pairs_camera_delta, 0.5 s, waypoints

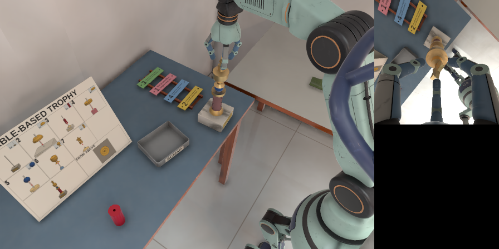R 118 -220 997, 0 61 79, 87 39 -30, 51, tips 0 -33 147, 29 17 147, -29 17 147. Base. Camera 976, 0 -61 -79

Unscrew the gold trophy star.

position x=+0 y=+17 z=+22 rotation rx=+0.2 ry=-0.6 rz=-0.6 grip=-26 thumb thumb_x=+0 thumb_y=+14 thumb_z=-2 index index_x=-14 index_y=-8 index_z=-2 middle middle_x=+14 middle_y=-8 middle_z=-2 | base forward=+0 left=+0 turn_left=+0.0
